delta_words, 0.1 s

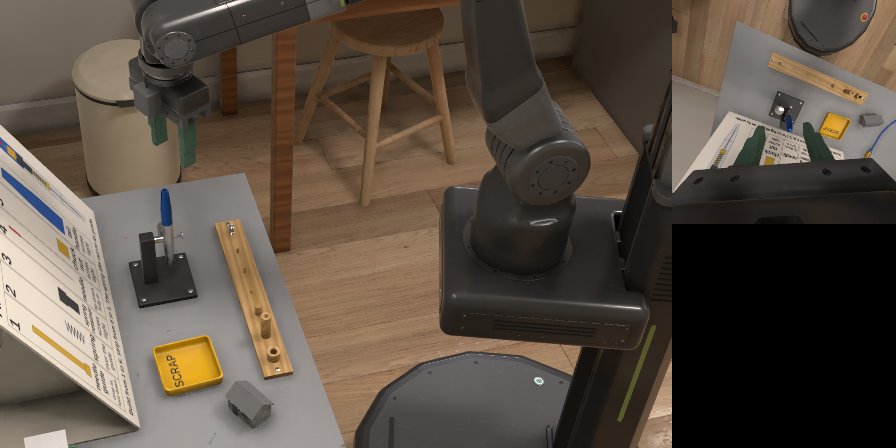R -171 957 1155, 0 100 1, 69 0 -72, 50. Camera 1991, 3 69 73, 100 -5 0

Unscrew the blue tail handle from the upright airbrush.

R left 10 down 13 near 22 tipnear 1 cw 8
